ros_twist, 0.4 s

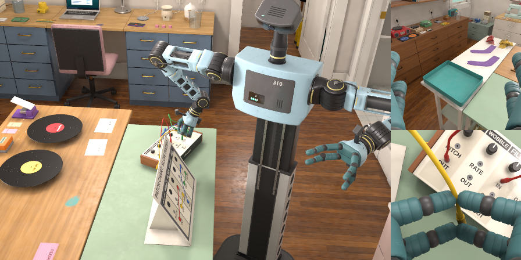R 3 -450 173, 25 -38 -89, -79 -61 4, 0, tips 19 -7 110, 19 9 110, -19 6 109, -19 -6 109. L 544 329 631, 88 -45 -15, -46 -89 0, 112, tips 19 66 131, 19 -66 131, -19 -66 131, -19 66 131. Base. Camera 1577 447 1374, -75 -39 -54, -47 88 2

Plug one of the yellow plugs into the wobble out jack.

right_twist: {linear: {x: 0.003, y: -0.036, z: -0.024}, angular: {x: -0.35, y: -0.27, z: -0.18}}
right_gripper: {position: 0.000}
right_thumb: {thumb_x: 0.000, thumb_y: 0.000, thumb_z: 0.000}
right_index: {index_x: 0.000, index_y: 0.000, index_z: 0.000}
right_middle: {middle_x: 0.000, middle_y: 0.000, middle_z: 0.000}
right_ring: {ring_x: 0.000, ring_y: 0.000, ring_z: 0.000}
left_twist: {linear: {x: -0.001, y: 0.000, z: 0.000}, angular: {x: 0.00, y: 0.00, z: 0.00}}
left_gripper: {position: 0.112}
left_thumb: {thumb_x: 0.000, thumb_y: 0.000, thumb_z: 0.000}
left_index: {index_x: 0.000, index_y: 0.000, index_z: 0.000}
left_middle: {middle_x: 0.000, middle_y: 0.000, middle_z: 0.000}
left_ring: {ring_x: 0.000, ring_y: 0.000, ring_z: 0.000}
cmd_vel: {linear: {x: 0.000, y: 0.000}, angular: {z: 0.000}}
